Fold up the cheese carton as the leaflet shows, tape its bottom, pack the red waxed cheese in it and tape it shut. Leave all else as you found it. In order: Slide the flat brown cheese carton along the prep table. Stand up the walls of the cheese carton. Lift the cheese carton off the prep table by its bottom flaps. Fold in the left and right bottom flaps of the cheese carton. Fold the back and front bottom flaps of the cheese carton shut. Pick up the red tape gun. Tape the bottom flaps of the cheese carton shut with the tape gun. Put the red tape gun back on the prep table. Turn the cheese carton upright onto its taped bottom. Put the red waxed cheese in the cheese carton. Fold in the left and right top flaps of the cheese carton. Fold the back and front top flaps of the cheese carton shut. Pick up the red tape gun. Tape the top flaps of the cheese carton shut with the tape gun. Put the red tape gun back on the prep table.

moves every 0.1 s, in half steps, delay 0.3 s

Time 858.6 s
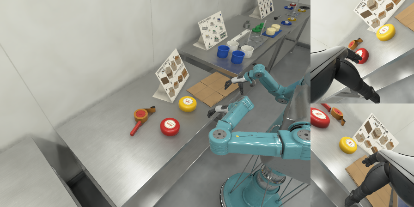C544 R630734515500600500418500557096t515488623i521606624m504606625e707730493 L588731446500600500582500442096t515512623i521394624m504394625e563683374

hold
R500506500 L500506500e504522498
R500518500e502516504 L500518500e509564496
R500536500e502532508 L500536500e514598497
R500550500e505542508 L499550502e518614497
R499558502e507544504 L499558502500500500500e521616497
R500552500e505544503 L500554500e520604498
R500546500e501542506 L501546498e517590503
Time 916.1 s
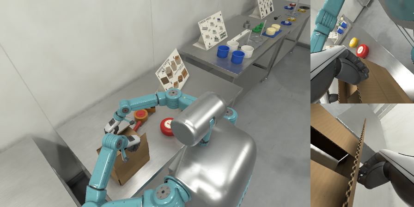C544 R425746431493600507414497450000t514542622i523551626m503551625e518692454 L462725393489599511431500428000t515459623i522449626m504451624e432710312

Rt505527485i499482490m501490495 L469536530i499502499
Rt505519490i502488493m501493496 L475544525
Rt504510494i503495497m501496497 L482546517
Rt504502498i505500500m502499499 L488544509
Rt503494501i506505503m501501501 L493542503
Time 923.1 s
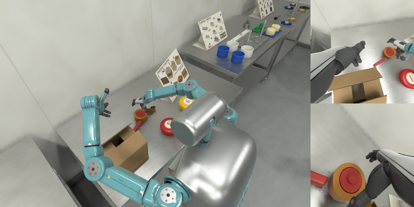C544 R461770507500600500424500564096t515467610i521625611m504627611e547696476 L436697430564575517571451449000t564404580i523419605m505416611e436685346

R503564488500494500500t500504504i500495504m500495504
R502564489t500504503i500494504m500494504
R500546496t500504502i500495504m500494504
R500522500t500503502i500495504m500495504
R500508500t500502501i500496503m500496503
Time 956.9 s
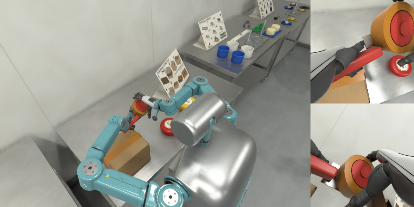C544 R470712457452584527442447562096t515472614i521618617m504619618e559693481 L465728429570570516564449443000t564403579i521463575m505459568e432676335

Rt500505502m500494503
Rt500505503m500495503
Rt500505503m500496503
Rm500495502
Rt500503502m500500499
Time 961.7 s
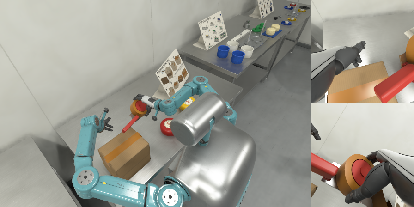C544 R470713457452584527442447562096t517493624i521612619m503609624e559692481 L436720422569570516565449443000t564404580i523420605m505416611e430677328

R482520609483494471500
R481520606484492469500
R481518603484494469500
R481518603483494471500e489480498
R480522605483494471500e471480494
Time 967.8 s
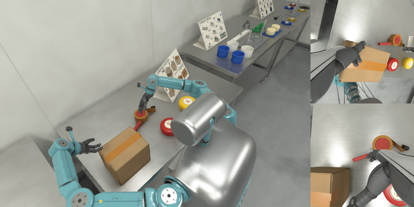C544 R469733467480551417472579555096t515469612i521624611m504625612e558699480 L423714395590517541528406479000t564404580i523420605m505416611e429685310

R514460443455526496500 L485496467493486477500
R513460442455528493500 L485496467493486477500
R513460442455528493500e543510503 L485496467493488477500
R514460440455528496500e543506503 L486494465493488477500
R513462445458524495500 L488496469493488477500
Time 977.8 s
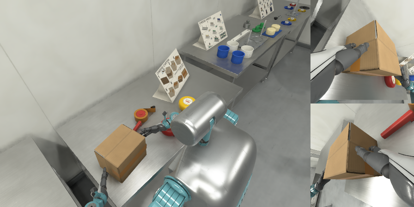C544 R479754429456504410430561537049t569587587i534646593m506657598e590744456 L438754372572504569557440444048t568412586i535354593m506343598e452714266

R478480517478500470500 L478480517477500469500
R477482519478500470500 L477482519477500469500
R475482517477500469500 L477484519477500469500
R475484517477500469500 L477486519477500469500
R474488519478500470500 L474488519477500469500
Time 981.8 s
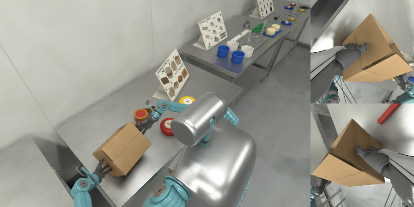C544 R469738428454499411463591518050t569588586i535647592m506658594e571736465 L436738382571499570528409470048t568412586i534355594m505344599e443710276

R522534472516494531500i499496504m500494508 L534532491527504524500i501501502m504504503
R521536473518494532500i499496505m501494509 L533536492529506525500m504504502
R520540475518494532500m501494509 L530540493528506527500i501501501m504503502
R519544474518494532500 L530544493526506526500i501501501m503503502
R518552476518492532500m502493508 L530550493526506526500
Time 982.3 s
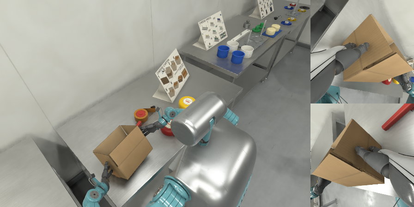C544 R476745423454504411441574534050t569588586i534647592m505658595e584741461 L442746377571504570549426454047t568412586i534355594m505344600e449708267

R516556477518492532500m502494508 L529558495526508526500e539566498
R514560478518494532500i501497504 L526562495525508527500i499501502m502504505e550580503
R513560480517494529500m503494508 L525560494524508526500m502504506e564590507
R514538490509494520500 L516540489517508515500
R512512503502492508500i501498503 L502516485i499502503m501505508
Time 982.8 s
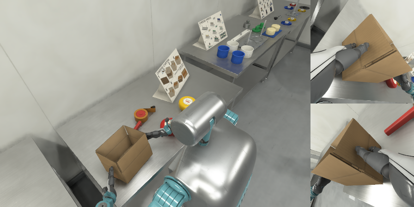C544 R481758420453509412425548545049t569588586i533646593m504657597e595746453 L447758374569509572566452442049t568412586i536354593m507342595e456717263

R514498516 L488500481
R517490525i500501498m502497503 L480490476499504497500i499501501m501504506e501494494
R521466534493498493500i500502497m501501498 L472466469494502491500i500499499m500502502e491470485
R521438539487498483500m499505494 L470438469487502483500m499498497e476442478
R509422531485498479500i500502498m498507491 L473414483483502478500i500497496m498496495e462420481
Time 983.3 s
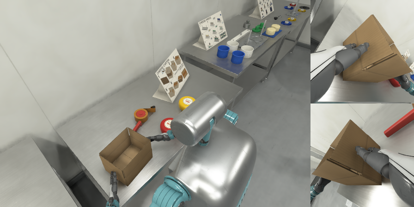C544 R485766420453510412418533547045t569588587i534644597m506653604e600747450 L448766370570509571570467436047t568412586i534355595m507345600e466728263

R497416520483500478500 L478400498481502474500
R492414514483500478500 L481394505482500472500
R492412514483500478500 L481394505482500472500
R492412514483500478500 L481392507481500474500
R492412514483500478500 L483392508479500473500
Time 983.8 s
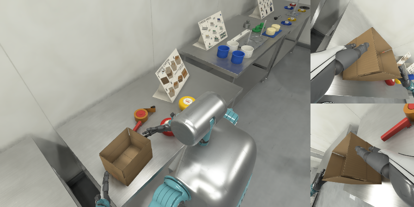C544 R488751428455507411424549542048t569588587i535646593m506654601e601737461 L442749365572507569562450440048t568412586i534354594m506343598e459712258

R492414514483500478500 L491398518479500473500
R491414515485500479500 L503408530478500475500
R499424521485504479500 L526436554477498484500
R509436527488508478500 L547466576478498494500
R522454533491514476500 L562486590479498499500
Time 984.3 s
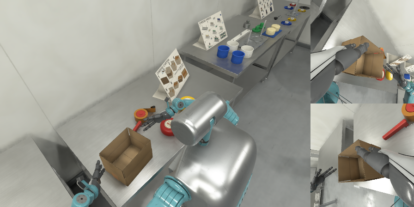C544 R486728431456502410436569533047t569588587i534646593m505654601e594727471 L438721367573502569547426452048t568412586i534354594m505343598e452694260

R529470537496518476500 L564496591483498501500
R535488538499520478500 L565500589483498501500
R539496540500520481500 L565502589482498503500
R540502541500520481500 L565502589482498503500
R541502540503522480500 L566502588482498503500
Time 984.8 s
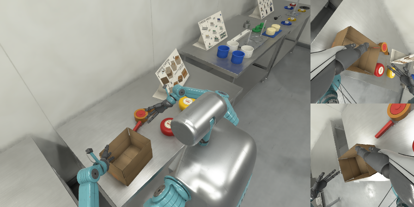C544 R489713439448504415456584531047t569588587i534646593m505654601e593717476 L449713386572510568542415468048t568412586i534354594m505343598e442709277

R541502540503522480500 L564502587482496503500
R540502539503522480500 L564502587483496504500
R539504540501522479500 L566502588482498503500
R540504541501522479500 L566502588482498503500
R540502541503520480500 L565502589482498503500
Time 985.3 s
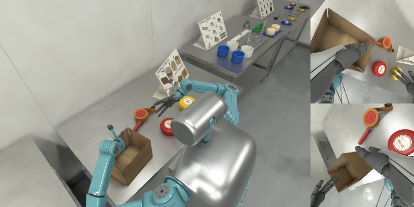C544 R499713450434516427478589539047t569588587i534646593m505654601e606705477 L466714409571523567545412483048t568412586i534354594m505343598e434714309

R540502541503520480500 L565502589482498503500
R540506541503522480500 L566504588482498503500e538462613
R540512541501522479500 L564506587483498504500e544454603
R542522542501522479500 L562514586486498503500e552462594
R543536545503520480500 L562526583487498502500e561478585
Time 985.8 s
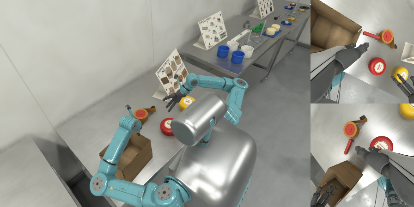C544 R509715461425530441503590542047t569588587i534646593m505654601e615693474 L483715433569536562547412498048t568412586i534354594m505343598e438708343

R540554541502516485500 L557548575490498501500e557486568
R533566537502512489500 L548566567494498501500e545482549
R527576529501506494500 L540580558497498501500e536480537
R521582523 L535588550e535488531
R518584520 L532592548e542510531
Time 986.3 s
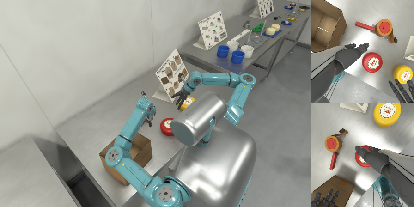C544 R519723473422544456525588541047t569588587i534646593m505654601e622682470 L499721454568545557549413511048t568412586i534354594m505343598e452700367

R516578519 L530586542e549530528
R510550511 L519556526e534526517
R505518503
R501502498
L498502499
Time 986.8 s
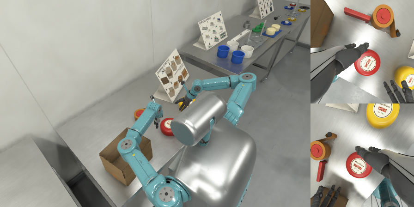C544 R525744479422546458528587541047t569588587i534646593m505654601e623681469 L509744468568547557549414512048t568412586i534354594m505343598e463700376

hold
R498530499i499495506m500498503 L500532500i500504505m500505506
R494586494i498490511m500491509 L499586497i499510511m500511512
R493612493i498490511m500491509 L501612498i499510510m500511512
R495596497i499495505m500490509 L502596501i499507506m500511510
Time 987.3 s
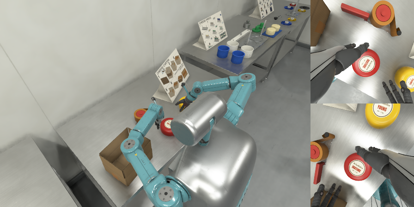C544 R526746480422546458529587541047t569588587i534646593m505654601e623681470 L510746469567546557549414512048t568412586i534354594m505343598e465702377

R498562499t499501500i500496503m500496503 L502562501i499504502m500505505
R499536497t497502499i499491507m500488509 L503536499i500497497m500504503
R496518495i498483512m500479513 L505518503i501497496e508502505
R490508494t501499500i500499501m500501500 L509506508i501496496
R485500491m500507495 L514500511501500498500i501497496
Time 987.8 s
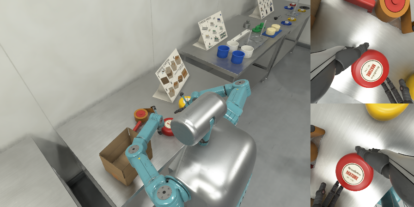C544 R524768479422546458528587541036t569588587i533635605m505643613e619695472 L510768469568546557549414512034t568412586i532369609m505357613e469713376

R480496487497500505500i501508494m500511492 L517498511503500495500i501492492
R481498488496500507500m500504497 L520498513504500493500t499500500i500498497m500505504
R481498488495500508500 L525498513506502490500t498498499i499506504m500514509
R481500488495500508500m500498501 L525500513506502490500t496497499i498515511m500525515
Ri500495504m501496503 Lt495496499i498515511m500528516
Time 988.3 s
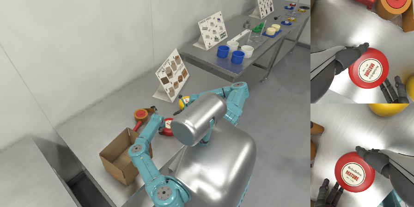C544 R522770477421545458528587541034t568588586i532633607m505642614e618698472 L512770471568546558548413512035t568412586i533365606m506358613e472714377

R487496490i500493507m501493505 L529490511t496497499i498513509m500527514
R487486487492496509500i500490509m500491507 L529476511t497498499i499509505m500526512
R483468485i499487511m499489509 L527458510i499504502m501520510
R482450484i499484514m499486512 L525444506t506505502i501493493m502490493
R482434484i499482515m500484513 L525428506i501492492m502488492
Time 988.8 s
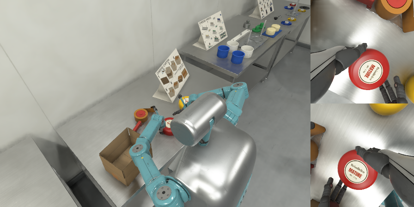C544 R521769477421545460529587540041t569588586i533640600m506649607e618699472 L512770472567545559548413513025t564408585i532371611m505366619e473714378

R483420485i499480515m500483514 L524418508i501494493m503490493e486466503
R486406489i499481513m500484512 L522404506i500501499
R486390489i499482512 L520388505i500505502m502504504
R484382488i499483511m500487509 L518380504m502509508e485432505
R486380489m500489507 L517376506i499512509m502512512e488414504
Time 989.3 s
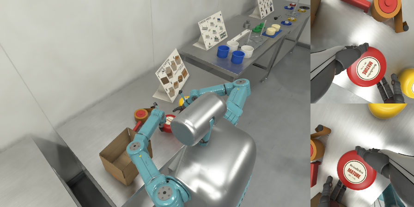C544 R521757476420544459528588539037t569588586i532636604m505644611e620692472 L513757472567545559547413512041t568412587i533360601m505351607e470708378

R485382486 L515376502i499514512m502516514e490418501
R479382480m500491506 L511378497507504493500i499515513m502519516
R460404461495492508500 L494400480507502493500i499516515m502520516
R431440436495486508500i498487509e423598544 L467436454509498494500i498518516m502520515
R409472415492484509500m499492506 L447466434507494493500i498519516m502520515
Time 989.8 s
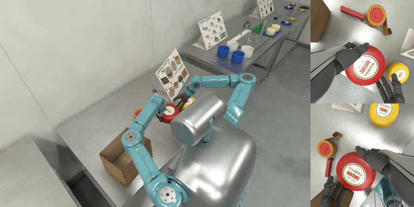C544 R520729477420544459528588539032t569588586i533631608m506639615e622682470 L513729472567544559547412513044t569412587i533358596m505348603e466689380

R400486407494484510500 L439482427507494493500i497520515m502520514
R401492406494484510500 L440488425508496491500i497520515m502519513
R402492404494482510500i498483511m500489507 L443490425508496491500i497520514m502518513
R400494403492482509500i498482512 L442490426508494491500m502518512e438510414
R400494403492482509500i498481512 L442490426508494491500i496520513
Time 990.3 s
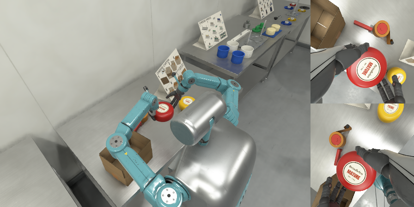C544 R507715464423545455527587541035t569588586i533634606m505642613e603701479 L499716458562545564546413516037t569412587i534364604m505357611e451682367

R402494404493482512500i498480513m500488509 L441490428510496492500i496520513
R403494402493482512500i498479513 L443490429510496492500
R403494402491484511500i498479513m501487509 L442492431510496492500i496520513
R404492401492484509500i498478513 L441492433510496492500m503515510e474514402
R402492399491482511500i498477514 L439492432510496492500i496521513
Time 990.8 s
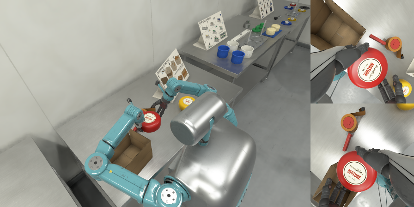C544 R485715444428545447523587544036t569588586i532635605m505643612e570709480 L478715437556545570545413521034t569412587i533367606m505360614e435683344

R402492399491482511500m501487509 L439490432510496492500
R407498400491484511500i498477514 L442496434510496492500
R412508403491484511500m501487509 L445506440511496493500i495522513m503514509
R431530422489486510500i498476514 L463530458511498493500
R457560448 L490558486i495522513m504514509
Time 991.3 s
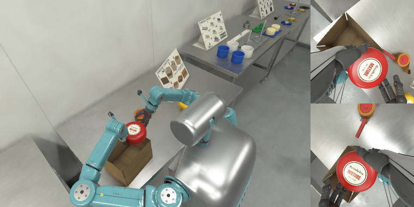C544 R463715423434546440519587546035t569588586i532634606m505642613e542708471 L457715415549546575542413525034t569412587i533367607m505360615e428685317

R480582468e516556489 L511582509i495522513e504540482
R489590477i497476514e528558494 L520588517i495523513m504513508
R491588476i497475514 L520588517
R491588473m500487509 L521588515m504512508
R490584475i497475514 L520584517m504511507
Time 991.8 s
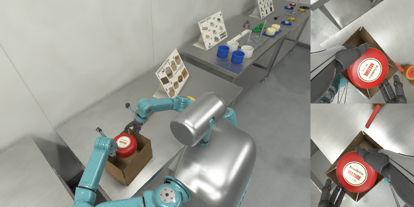C544 R451727412438546437517587547034t569588586i533633607m506641614e533713463 L445727403544546577541413528034t569412587i533367607m505360615e430691302

R491578476i497475514 L521578520
R491568476i497475514 L521568520i495523513m504510507
R491558473 L522558518m505510506
R488548474e513528487 L522546518m505509506
R488538474m500489507e509522489 L521538520
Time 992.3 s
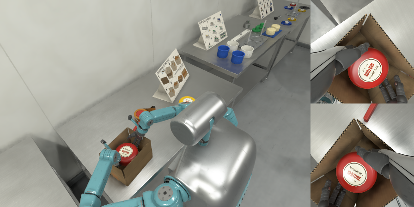C544 R451751412437546437516587547033t569588586i533632607m506640614e539725461 L445751403545546577541413528033t569412587i533368608m505361615e431701301

R490528475m501490507 L522530521
R491520473 L522522521m505509506e503514511
R489510472m501491506 L521510520m505508505
R488502474i497477513 L521500520
Rm501491506 Li494523513
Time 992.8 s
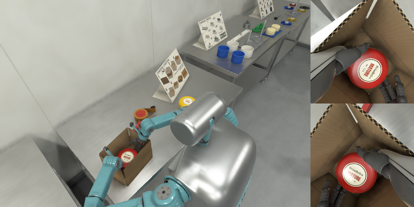C544 R451765412437546437516587547032t569588586i532631608m505639615e543730459 L445765403544546577541413528033t569412587i533368607m505360615e432708302

Rm501492505 Lm505507505
Ri497478512m501493505 Lm505506504
R489496477i498480511m501496503 Li495521513m505503502
R493498481491492511500i499489508m501504497 L515496514513506494500i496513509m505496496
R497498486494492510500i500495504m501510492 L511496509511506497500i496507506m506490491
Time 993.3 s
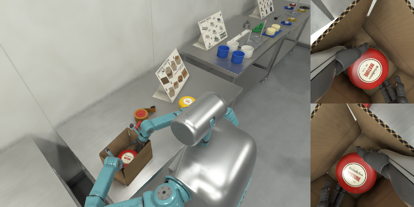C544 R452767412438547437518586548032t569588586i532630609m505639616e542731458 L445768403544547576541414529033t569412587i532368608m505361615e432708303

R500500493495494508500i500497502m501511490 L507498504508504498500i498505504m504489490
R504500500497496505500i500498502m500509491 L501500498506504499500i500504503m499491491
R507502504i501499500 L499500494503502499500i501503502m496496496
R507502504498498503500i501502498 L497500493i502501500
R505502503i501504496 L499498494503502499500i502498498m497498498
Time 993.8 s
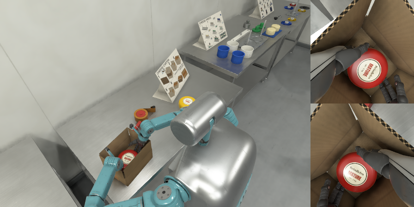C544 R452767411439547436516586548038t569588586i532633607m506649608e542731458 L446767403545547576542414528039t569412587i529366606m511351607e432708303

R502496501i501508493 L498492496i502496497m497498498
R500472500i501507493 L496470495i502495496m497499497
R500444500i500505494 L495444497i502494494
R500416500e487464518 L497420498i501495495m500500499
R500398500e478454520 L499408497
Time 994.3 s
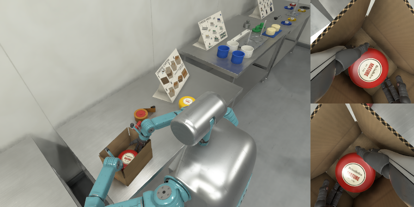C544 R453767412440547435516586548042t569588586i534637604m506653604e543731459 L446767402546547575542414528041t569412587i532365605m506347604e432707302

R500388500e473450516 L498402499
R500388500e472448511 L500404500
R500388500e471444508 L500404500
R498390499 L500404500
R498394499503496499500 L500402500
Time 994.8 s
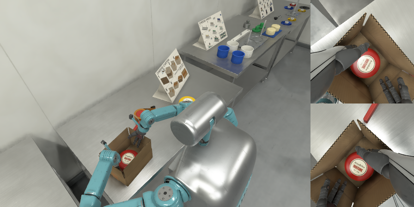C544 R453745412439546436515586548043t569588586i533639601m506653603e539722463 L445747402546546576543414527043t569412587i533359599m505350606e431699300

R498404503506492499500 L499406502
R497438508510482499500 L494418499501508503500
R497474512515474498500 L484436495502514508500e500466500
R496496514519470495500 L475466491502520513500e500482496
R496504514522468495500 L469492490502526515500e501496494
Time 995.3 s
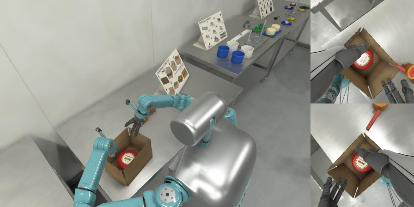C544 R453717412441548435514585550043t569588586i533639601m506653603e531706464 L445722402546547576543414527043t569412587i533359599m505350607e430689301

R495510516525460494500 L467506489502528515500
R494512517528454494500 L467508489502528515500
R494516517530450493500e488448497 L469510490501528517500
R493516519535448493500e491430499 L469510490501528517500
R495514520535446496500e490442496 L469508490501528517500
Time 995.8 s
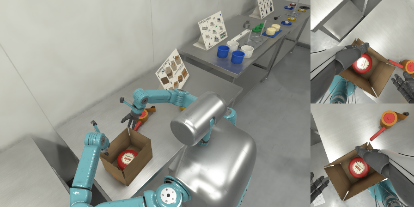C544 R453715416462562431500575567043t569588586i533639601m506653603e528699463 L439714399554551567556419517043t569412587i533359599m505350607e430685300

R495514516534446498500 L469508490502526515500
R494516513532446501500 L469510490502526515500
R493514512532444506500 L467510489501528517500
R493514507529444511500 L470508488501528517500
R495512504527444514500 L469508490501528517500
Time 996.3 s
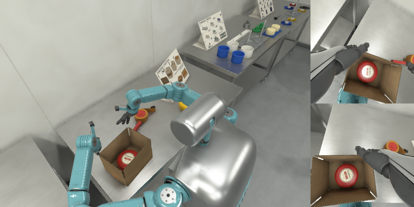C544 R453720421497582443468553579043t569588586i533639601m506653603e525686461 L431717396561559553570428499043t569412587i533359599m505350607e430687299

R496510502523444516500 L469508490501528517500
R496510500520442522500 L469508490501528517500
R496508500516444524500 L471510489502526515500
R497508498514444527500 L471510489502526515500
R495504497510444530500 L470510491501528517500
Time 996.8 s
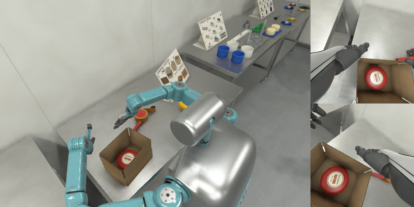C544 R451724424511594469427529562043t569588586i533639601m506653603e525686462 L423719392563568537577439480043t569412587i533359599m505350607e430688300

R494504494507444530500 L470508491501528517500e500494504
R494504494504446531500 L471508489501528517500
R495504492503446533500 L470508488501528517500
R497504493503446533500 L471510489501528517500
R496504495502444532500 L470510491502526515500
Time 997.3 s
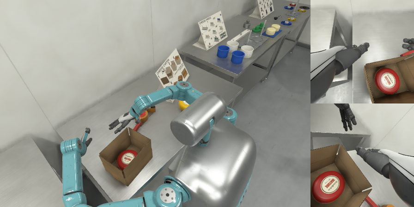C544 R450726424498599483402502518043t569588586i533639601m506653603e534692469 L415722389560577523577451459043t569412587i533359599m505350607e430688300

R493504496501444533500 L471508489502526515500
R493504496501446533500 L470508488501528517500
R494504494503446533500 L470510488501528517500
R493504496502448532500 L474510489500526514500
R495502497501466522500 L484506492499516509500
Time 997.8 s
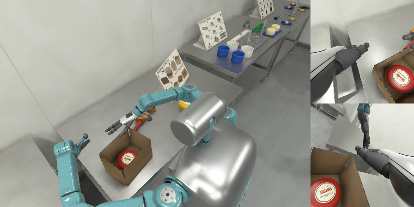C544 R448726422478595480409473469043t569588586i533639601m506653603e542700473 L407725386552585510571463440043t569412587i533359599m505350607e430689301

L494502499500506504500
R501500498 L500500500
hold
hold
hold
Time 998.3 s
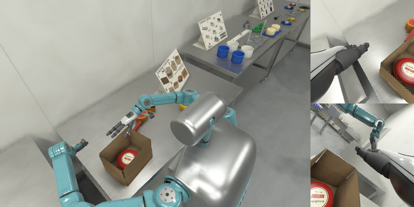C544 R446727420467590471432456441043t569588586i533639601m506653603e543708472 L401727383544590502563470428043t569412587i533359599m505350607e429690302

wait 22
Lt506513508i498505505m500500499
Lt501544527i493517515m500509507
Lt475575537i490528520m499529516
Lt449583529i491527517m499534515
Lt447561512i494517508m499532508
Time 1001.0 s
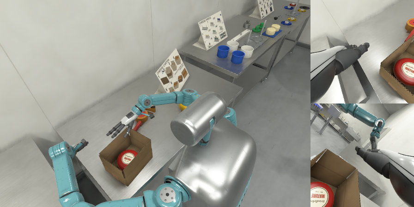C544 R446727420467590471432456441043t569588586i533639601m506653603e543708472 L401727383544590502563471428044t570414588i533360601m505351607e429690302

Lt469534499
Li499502501
Lt493505498
hold
hold
